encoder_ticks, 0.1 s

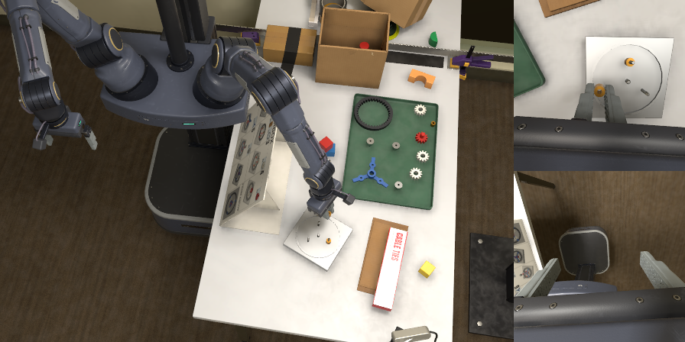R joints -14 11 5 95 -20 81 24, 409 -177 438, 0 0 -100, 0 -100 0, 110. L joints 16 47 -38 101 26 15 -3, 389 515 96, 10 18 -98, 87 -50 0, 14. Torso joints 586. Base. Camera 1100 454 1792, -44 -9 -90, -13 99 -4
1891,2177,2107,3134,1818,2966,2316,110,2233,2578,1620,3193,2346,2223,2011,14,586,0,0,2048

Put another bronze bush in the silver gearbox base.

1891,2177,2107,3134,1818,2965,2316,110,2217,2600,1642,3204,2354,2190,2020,0,586,0,0,2048
